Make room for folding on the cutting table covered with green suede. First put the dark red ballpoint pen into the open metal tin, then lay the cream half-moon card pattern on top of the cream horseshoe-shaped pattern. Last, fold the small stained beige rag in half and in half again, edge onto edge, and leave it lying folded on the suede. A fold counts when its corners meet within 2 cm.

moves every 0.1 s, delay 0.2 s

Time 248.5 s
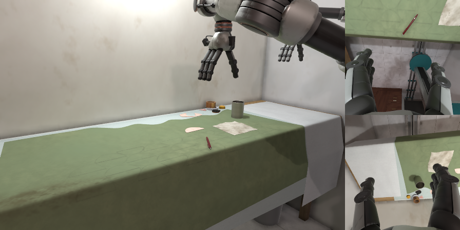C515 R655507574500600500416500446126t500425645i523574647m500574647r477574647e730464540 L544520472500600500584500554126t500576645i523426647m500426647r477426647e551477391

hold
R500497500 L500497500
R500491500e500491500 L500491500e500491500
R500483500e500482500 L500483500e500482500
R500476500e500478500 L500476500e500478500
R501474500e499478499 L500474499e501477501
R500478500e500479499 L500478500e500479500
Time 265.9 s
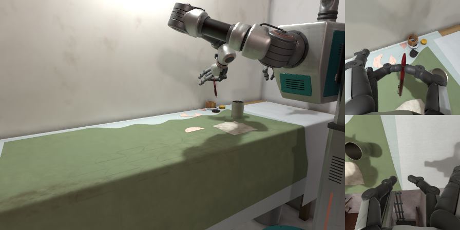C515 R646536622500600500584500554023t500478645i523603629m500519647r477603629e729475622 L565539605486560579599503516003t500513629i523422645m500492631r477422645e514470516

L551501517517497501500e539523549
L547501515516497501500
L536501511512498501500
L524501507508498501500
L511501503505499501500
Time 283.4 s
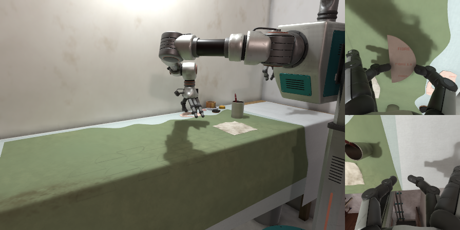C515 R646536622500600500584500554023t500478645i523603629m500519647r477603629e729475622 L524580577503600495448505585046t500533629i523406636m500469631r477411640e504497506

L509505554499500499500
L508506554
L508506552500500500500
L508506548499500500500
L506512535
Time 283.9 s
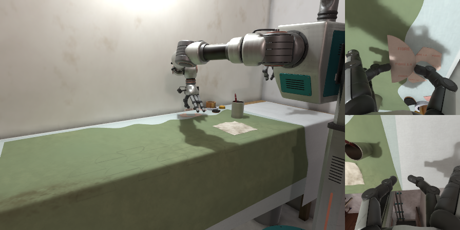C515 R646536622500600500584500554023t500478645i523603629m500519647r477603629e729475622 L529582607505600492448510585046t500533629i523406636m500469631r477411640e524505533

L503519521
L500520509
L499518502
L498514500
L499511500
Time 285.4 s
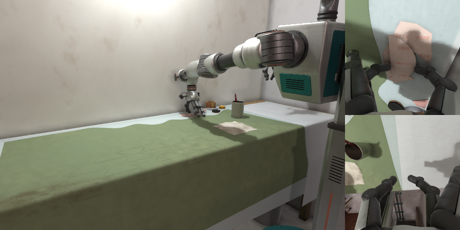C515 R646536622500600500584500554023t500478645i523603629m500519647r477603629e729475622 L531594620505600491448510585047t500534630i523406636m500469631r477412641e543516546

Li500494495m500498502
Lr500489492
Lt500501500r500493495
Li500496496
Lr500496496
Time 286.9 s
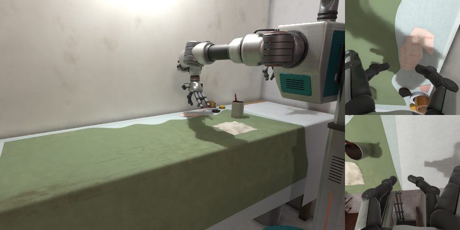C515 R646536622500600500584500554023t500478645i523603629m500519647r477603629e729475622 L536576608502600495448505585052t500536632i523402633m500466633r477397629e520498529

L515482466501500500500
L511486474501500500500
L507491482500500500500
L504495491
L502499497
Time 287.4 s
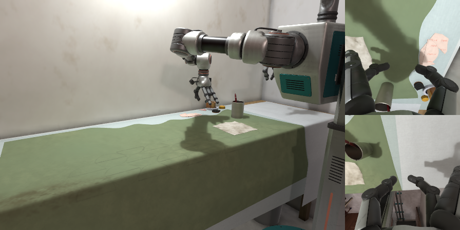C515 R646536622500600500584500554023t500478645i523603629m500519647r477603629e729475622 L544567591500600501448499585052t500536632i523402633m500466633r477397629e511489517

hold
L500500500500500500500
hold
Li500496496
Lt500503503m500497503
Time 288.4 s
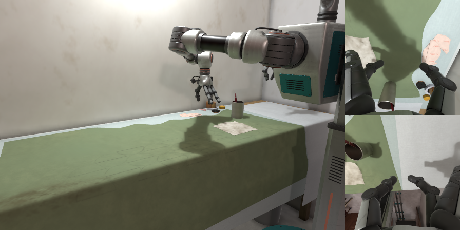C515 R646536622500600500584500554023t500478645i523603629m500519647r477603629e729475622 L544566590500600500448500585104t500560646i523402633m500439647r477397629e510489517

hold
Lt500504499
Lt500500499m500502500
R499501495 L502500496500503500500t500493499m500508500
R497503489500499500500 L505500492500507500500t500489500m500512500
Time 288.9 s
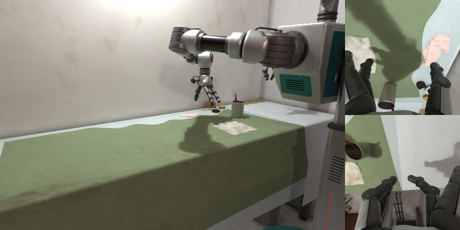C515 R646536622500600500584500554023t500478645i523603629m500519647r477603629e729475622 L544566590500600500448500585126t500575645i523398629m500426647r477397629e510489517

R495506483501498501500 L507500487501511501500t500489500m500511500
R493507478501498501500 L508500483501514502500t500491500m500511500
R491508473501498501500 L510499480500516502500t500492500m500511500
R491509470501497501500 L511499480500517501500m500511500
R490510469501497501500 L511500480500517501500t500494499m500511499
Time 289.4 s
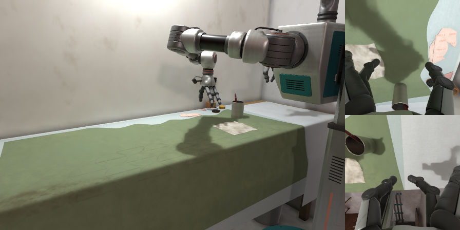C515 R643540612499600502582500557023t500478645i523603629m500519647r477603629e726475623 L548566582497600501468498595099t500561646i523398629m500444647r477397629e508487513

R490510469501497501500 L511500480501517502500t500493499m500511499
R490510469501497501500 L511500480501517502500t500492500m500512500
R491510469501497501500 L510499480500517501500t500492500m500512501
R491510468501497502500 L511499479500517501500t500491500m500512500e497494493
R490510468500496502500 L511500479500517501500t500491500m500512500
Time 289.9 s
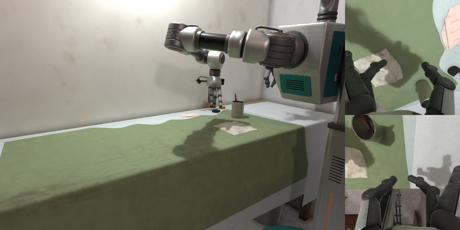C515 R638545595497600504579500561023t500478645i523603629m500519647r477603629e715474625 L554566571495600504501496600073t500551645i523398629m500461647r477397629e506486508

R490511469500497501500 L510500480500517502500t500491500m500512500
R491511469501497501500 L511500480500517502500t500491500m500512500
R490510469501497501500e464495500 L511500480500517501500t500490500m500505500
R490510468501497501500e461495499 L511499480500517501500t500489500m500505500
R489510469501497502500e460497497 L510499480501517502500t500488500m500503500
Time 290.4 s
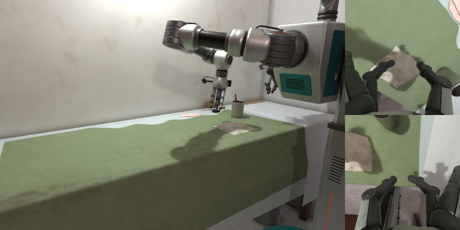C515 R633551577494600506575500566023t500478645i523603629m500519647r477603629e697472626 L561566560494600507533495594044t500539645i523398629m500477647r477397629e504484504

R488512470501497502500 L510500480501517502500t500488500
R486513472501497501500 L511501480500518501500t500493500
R483514474501496501500 L511502480500517501500t500496499i500501502m500507498r500501501
R481516477501496501500 L510504480500517501500t500496500i500499500m500501500r500500499
R480517479501497501500 L510505480500517502500t500497499m500502499r500500499e500498500
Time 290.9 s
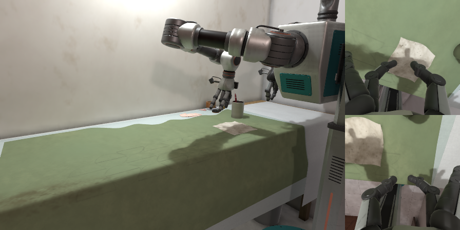C515 R626558561492599508571500570023t500478645i523603629m500519647r477603629e672473623 L567566549494599511562496578027t500527645i523398629m500481646r477397629e503483501

R479518481501497502500 L510505481501517502500t500494499i500503502m500504499r500501501e500497500
R477518483501497502500 L510506481501517501500t500497500i500501500m500498501r500498498
R476518485501497502500 L510507481500517501500t500498500i500499499m500501500
R476518486501497502500 L510509482500517502500m500496501r500497497
R478517487501497501500 L510509482500517502500r500496496
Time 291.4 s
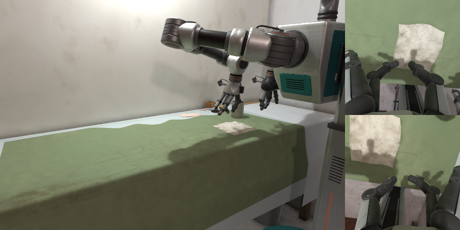C515 R614568551489599510567500574023t500478645i523603629m500519647r477603629e652479615 L572569539494599514584497554021t500522645i523402633m500483646r477400632e503483501

R481515489501498501500e477508486 L510509482501517501500i500496496r500496496
R487513492501498501500 L509509483501516501500
R491512495 L508509484500515501500
R495511497 L507510487500511501500i500496496e503503508
R498511499 L504512492500507501500i500496496
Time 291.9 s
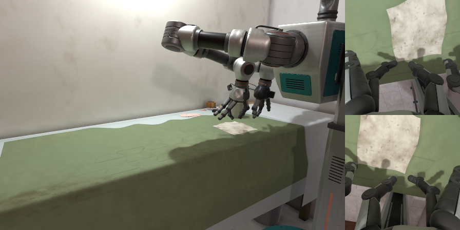C515 R605576545487599511564499577023t500478645i523603629m500519647r477603629e641485609 L577574529496599517597499525023t500522645i523401632m500481647r477400632e504486504

R500510500 L502513496500504501500
R500509500 L501513499
L500509499
R500502500
L500501500
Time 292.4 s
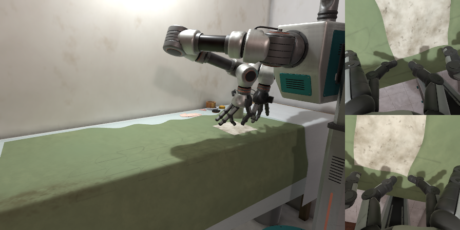C515 R604581545487599511564500577023t500478645i523603629m500519647r477603629e640488609 L579581527496598517598500518023t500522645i523401632m500481647r477400632e505490508

hold
hold
R498507501502500503500 L499507501503501500500
R496516501504501505500 L497516502506502501500
R496520501504502505500 L496520502506501501500
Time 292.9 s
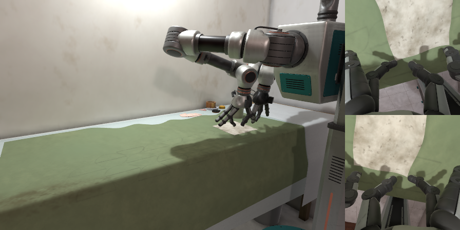C515 R604582545485598512564500577023t500478645i523603629m500519647r477603629e639489608 L579582527496598519598500518023t500522645i523401632m500481647r477400632e505492507

R497519501503502503500 L497519501504501500500
R499515500 L499515500503501500500
R500509500501500501500 L500510500
R501505500 L500505500
hold
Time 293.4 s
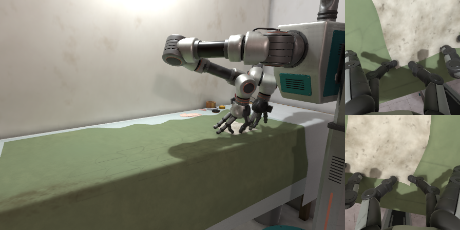C515 R602591546481597517566500575023t500479645i523603629m500519647r477603629e635495606 L577591528496597526599500516023t500521645i523401632m500481646r477400632e504500506

hold
R500502500t500505500m500496500 L500502500t500497500i500497497m500504500r500497497
R499502500m500495500 L501502501t500496500
R499503499 Lm500505500
R499503500t500501500m500495500 L501503501t500496500m500505500
R499503500t500499500m500495500 L501503501t500496500m500505500
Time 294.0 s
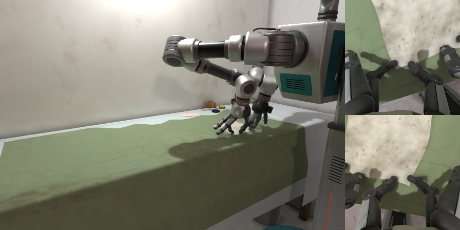C515 R602591545480597517566500575019t500480645i523603629m500517647r477603629e635495605 L578591528496596526599500516020t500520645i523401633m500482647r477401632e504500507

R498503500t500499500m500495500 L501503502t500496500m500501500
Rm500494500 L501503502t500496500
R498503500 L501503502t500496500m500499500
R497502499m500497500 L501503502t500496500e503499506
Rt500505499i500498501m500493497r500498501 Lt500496500e504498506
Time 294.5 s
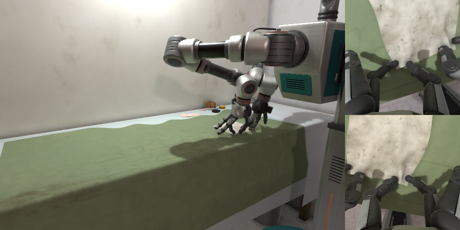C515 R602591545480597517566500575013t500481645i523603629m500512647r477603629e635495605 L579591528496596526599500516015t500516645i523401633m500483647r477401632e505500508

Rt500510497i500495504m500486494r500495504 Lt500496500
R498502500t500513495i500494505m500482491r500494505 Lt500498500
Ri500494505m500486493r500494505 Lt500496499i500497497m500508498r500497498
R500501502t500511496i500494505r500494505 L499502501499499500500t500491497i500500499m500515495r500501500
R500497503498501498500i500494505r500494505 L499499502497498500500t500488495i500503503m500520492r500504503
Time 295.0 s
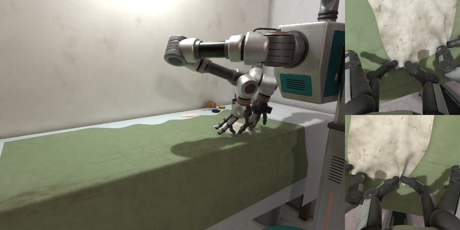C515 R601591544480597517566500576000t500485644i523598633m500502643r477598633e634495604 L579591528496596526599500516014t500514645i523401633m500482647r477401632e506499509

R499492504496503496500i500493504r500493504 L498494504495497500500t500487495i500505504r500506505
R497489506495504495500i500493504r500493504 L496490506493496499500t500489495i500505503m500511495r500506505
R496488507495504495500i500494504r500494504 L496488507492496498500i500505503r500507505
R494488510494505494500i500493504r500493504 L495487510492495498500t500489495i500504503r500506504
R494488511493505493500i500493504r500493504 L494488511491495498500i500507504r500506504
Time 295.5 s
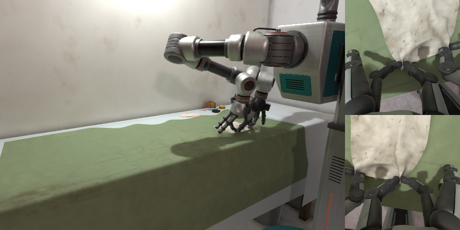C515 R600588546486598512569501572000t500485644i523588640m500502643r477588640e638494608 L578588530496598518598500521000t500510644i523409638m500493643r477406636e505494509

R495491510494504495500i500496502r500496502e510496507 L495491509492496499500i500506504r500506504
R497494507496503496500i500496502r500496502e506498504 L496493507495497499500i500503502r500505503
R498497504 Li500502501
Li500501500
Ri500498501r500498501 Lr500502501
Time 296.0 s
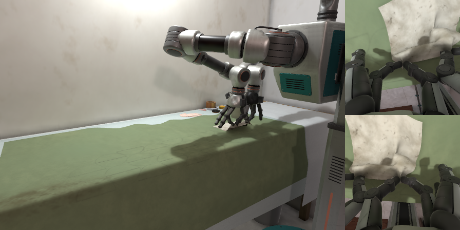C515 R598583551497600503574500567000t500485644i523581644m500502643r477581644e643493612 L576583535498600506596500528000t500510644i523414642m500492643r477415642e505490508

L500500500i500502501
Li500503502r500502501
Li500504502
R500498502498501499500 L498498502497498499500i500502501m500512495
R498496505495503497500 L497496505495496497500r500502501
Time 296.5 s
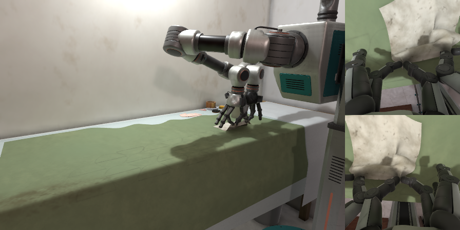C515 R597583551497600503574500567000t500485644i523579645m500503643r477579645e643493612 L576583535498600506596500528000t500510644i523418644m500492643r477417643e505490508

R496494509492504495500 L494494509492494495500i500501500
R495492511489505494500 L492492511489492493500
R494492512487506493500 L491492513487491492500
R493493513487506492500 L490494513487491492500t500488495i500502500
R493497514486506492500 L490496514487491491500
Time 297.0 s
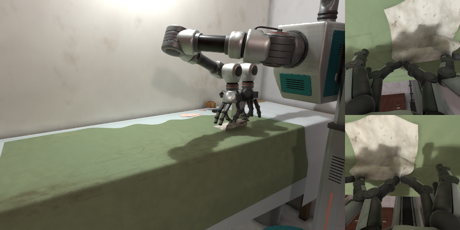C515 R596579554504599490579503562000t500485644i523579645m500503643r477579645e648496615 L573579538507599492592496538000t500510644i523421645m500493644r477419644e504490504

R493500515486506492500 L491499514487491491500
R494503515486506492500 L490503515487490491500
R494506515486507492500 L490506515487490491500
R493509515486507492500 L490508514487491492500
R493510514487506492500 L490509514487491492500e505515510
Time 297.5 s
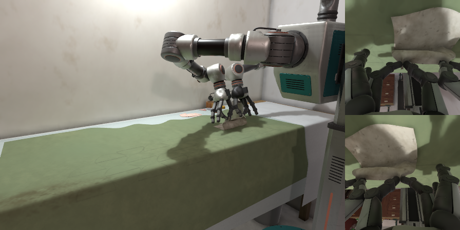C515 R592579562517590461587505550000t500485644i523579645m500502643r477579645e655508619 L568579546529591469582493557000t500510644i523423645m500493644r477419644e503498503

R494510513487506492500 L491510513487490492500
R495511511487506493500 L492512511487490492500
R496513509488506493500 L493513509488491493500
R497513507489505493500 L493513508489492493500
R498511505491504495500 L495512505491494494500
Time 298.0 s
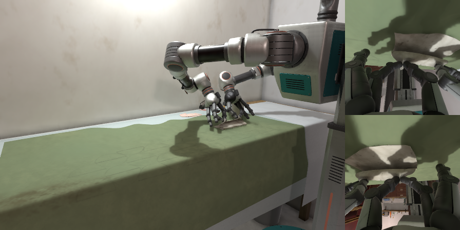C515 R588584568524575438592502538000t500485644i523579645m500503643r477579645e654521616 L564584553548575456570497571000t500510644i523423645m500493644r477419644e506507508

R499508504494503496500 L497509503493495496500
R500505502497502498500 L498505502
L499502501499499500500
R501501500500500500500 L499501500
R500500500
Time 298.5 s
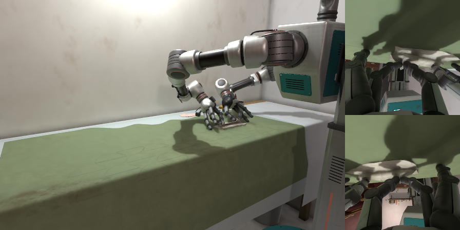C515 R588588569525567430594500534000t500485644i523579645m500503643r477579645e653527613 L563587554557567452565500576000t500510644i523423645m500493644r477419644e508513510

hold
hold
hold
R502500501 L499501499
Rt500509497i500503498m500492496r500503498 L498501498t500491496i500496499m500509496r500497498
R502501501t500502499i500512493m500504500r500512493 L497500498t500500499i500486493m500499500r500489493
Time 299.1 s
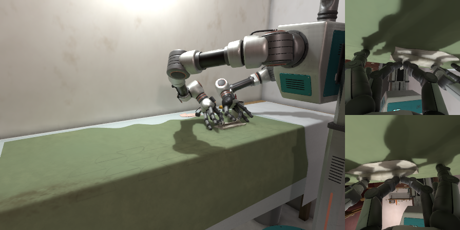C515 R588588569525567430594500534000t500485644i523579645m500503643r477579645e653527613 L563588554557567452564500576000t500510644i523423645m500493644r477419644e508513510

R502501502t500496501i500516490m500514503r500516490 L496500498t500508500i500481489m500490502r500486492
R503500502t500494500i500519487m500517503r500519487 L496501498t500510500m500487503r500483488
R502500501i500514489r500514489 L497501499i500487491r500487490
R502500501i500508494r500508494 L497500499i500492493
R501499502i500504497r500504497 L497499500
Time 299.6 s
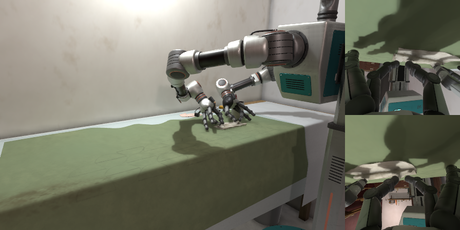C515 R589588570525567430594500534019t500481644i523598632m500517646r477598632e654527614 L562588554557567452564500576018t500519645i523403634m500482646r477401633e507513509

R497495506 L495496505
R494491511 L493492511i500498499
R494487511502500500500 L493489512500498501500
R495482508504500501500 L494489509500494503500
R499474501509500503500 L495489503500490506500
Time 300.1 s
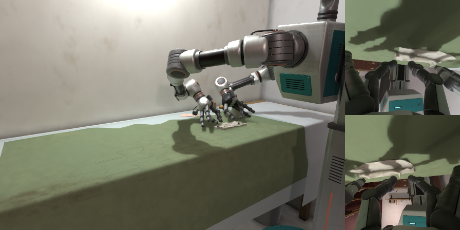C515 R587584574525568431594500534023t500479644i523603629m500520646r477602629e653524614 L558585557557568453564500577023t500521645i523397628m500480647r477398629e507512510

R504467495513500505500e510465515 L496490498501487508500
R513462491515499505500e518457517 L497490495501486509500
R523461489515499505500 L497490495501485509500
R534466489513498505500 L497490495501484509500e489482477
R543472490510497504500 L498489495501484509500e491480480
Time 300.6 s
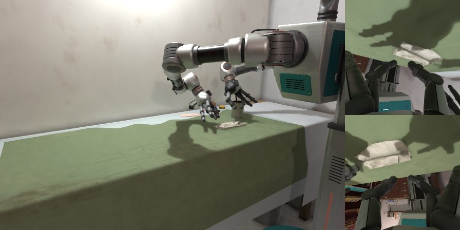C515 R592567572519584449594500534023t500479644i523602629m500520646r477602629e661505622 L556579557556576467543507590023t500521645i523397629m500480647r477398629e502505501

R548475490508497504500 L498489495501484509500
R550476491508497503500 L497490496501485509500
R551479494508497503500 L497491495501485510500
R551480500508496503500 L498491495501484510500
R552483507509496503500 L500493495501484509500
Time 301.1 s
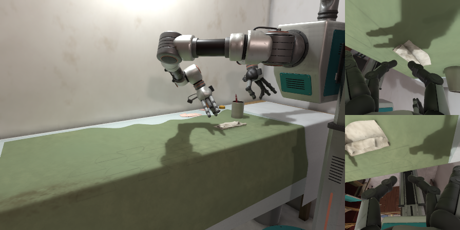C515 R617553568512593466592502539023t500479644i523602629m500520646r477602629e682490628 L555574554548586485512510599023t500521645i523397629m500480647r477398629e498495490

R551487513509497503500e551481499 L502494495501485509500
R550491519509497503500 L503496494501485509500
R548494525509497502500 L504499494501484509500
R546497529509497502500 L506501494500484510500
R544500532509497503500 L508502494500485510500e501492502
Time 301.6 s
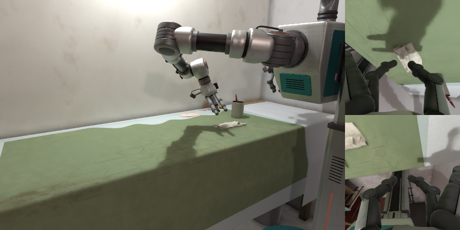C515 R644547576506598484590502544023t500479644i523602629m500520646r477602629e712482628 L556572552535594500480508598023t500521645i523397629m500480647r477398629e497487484

R542501532508497503500 L508503494501485509500e502495504
R539500529508497502500 L508504494501485508500
R530500522506498501500 L506506495500488507500
R520500516504499500500 L504508497500492506500e502502510
R510500509 L502512499500496503500e500511506
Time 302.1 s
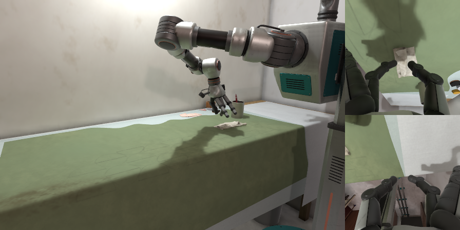C515 R665547592500600498587501549023t500479644i523602629m500520646r477602629e744486617 L559574548518598508454501589023t500521645i523397629m500480647r477398629e499483487

L500514499e500512504
L499509500e500507502
hold
hold
hold
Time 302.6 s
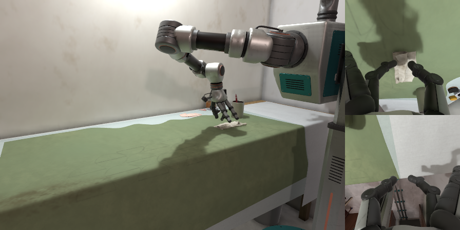C515 R667547594500600499587500549023t500479644i523602629m500520646r477602629e748487615 L560579548515598509450500587023t500521645i523397629m500480647r477398629e499487489

hold
L500500500e497516494
Le495530489
Re500499500 Le496535487
Le498536488
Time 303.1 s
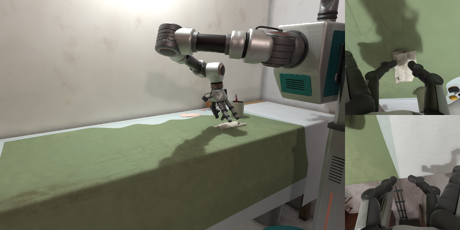C515 R668547594500600499587500549023t500479644i523602629m500520646r477602629e748487615 L560578548515598509451500587023t500521645i523397629m500480647r477398629e497493486

Le499535488
Le501533490
Le503532492
Le504532492
Le506533493
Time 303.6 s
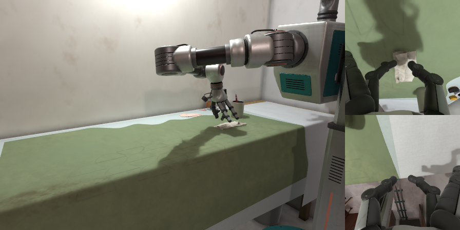C515 R668547594500600499587500549023t500479644i523602629m500520646r477602629e748487615 L560578548515598509451500587023t500521645i523397629m500480647r477398629e497512480

Le508534494
Le509534494
Le511534495
Le513534496
Le515535497
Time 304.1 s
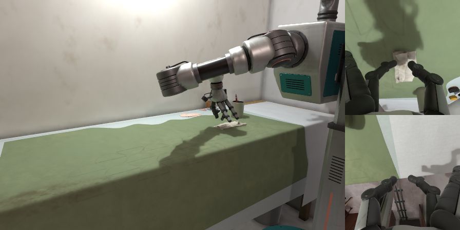C515 R668547594500600499587500549023t500479644i523602629m500520646r477602629e748487615 L560578548515598509451500587023t500521645i523397629m500480647r477398629e502530477

R497501499501500500500t500503500m500496500 L501501499500501501500t500496500m500505500e513527499
R491504495m500495500 L503501498500505502500t500498500m500504499e505510502
R484506491502500501500t500504500 L504500497501509504500t500499500m500501500
R477509487502501501500t500500501m500499499e466491516 L505500497501513505500t500499500m500501500
R471511483502502502500t500504499i500498501m500493498r500498501 L507501495501516505500t500495498i500502501m500508497r500502502
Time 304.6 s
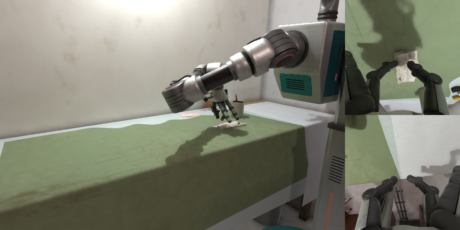C515 R664548592500600501587500549017t500481644i523602629m500516647r477602629e742486618 L561579547513599508457498590018t500519645i523397629m500484646r477398629e506540477

R468512481503502502500t500502500i500500499m500499500r500500499 L507500495501517505500t500497500i500501500m500502500r500499500
R467512480503501502500t500504499i500499501m500494499r500499501 L507500495501518505500t500496499i500501501m500506498r500501501
R466513480503501502500t500499501i500502499m500502501r500502499 L508500494501518505500t500501501i500498499m500497502r500499499
R466513480503502502500t500500501 L508500494502517505500t500499500m500502500r500500499
R467512479503502502500e439498505 L508500495502517506500t500501501m500497501r500498498
